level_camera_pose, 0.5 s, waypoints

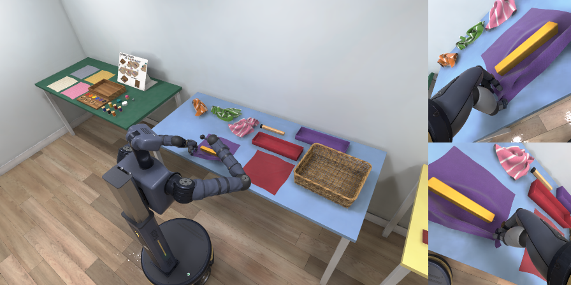R -89 1277 1204, -12 98 -16, 59 20 78, 0, tips 12 50 123, 21 46 124, 3 52 128, -13 47 122, -27 49 110. L -280 1322 1310, 2 100 1, -60 2 -80, 11, tips 15 -28 124, 16 -63 124, 7 -43 72, -10 -40 65, -21 -39 58. Base. Camera 1336, -7 69 72, 99 10 0
R478819551488598484559520578000t500500500i500500500m500500500r500500500l500500500 L430830577502600501440502420011t500500500i500500500m500500500r500500500l500500500 B500500500

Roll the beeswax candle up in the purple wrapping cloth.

R478819551488598483559521578000t509538476i497478488m503482490 L430832578502600501440502420000t501486498i501511498m500500494r500500494l500500495
